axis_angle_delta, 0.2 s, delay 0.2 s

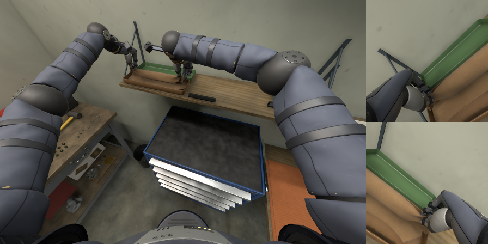R 704 12 1342, 16 -4 -99, 95 -27 16, 0, tips 16 34 125, 23 50 126, 2 49 126, -13 47 122, -28 49 109. L 795 265 1344, 18 3 -98, -91 38 -16, 1, tips 16 -33 125, 20 -50 125, 5 -49 125, -13 -47 122, -28 -49 109. Base. Head 0 49. Camera 129 1 1646, 66 0 -75, 0 -100 0

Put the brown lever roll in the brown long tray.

right position: -0.5 0.3 -1.0; rotation: -0.49 -0.87 -0.01 1.9; gripper: 0.0; thumb: 0.3 3.5 -1.5; index: -0.4 -1.8 -0.8; middle: 0.2 -0.8 -0.4; ring: 0.0 0.0 0.0; little: 0.0 0.0 0.0
left position: -0.6 -0.1 -0.9; rotation: -0.47 -0.88 0.01 1.8; gripper: 0.0; thumb: 0.3 -3.1 -1.3; index: -0.1 1.8 -0.8; middle: 0.0 0.8 -0.4; ring: 0.0 0.0 0.0; little: 0.0 -0.1 0.0
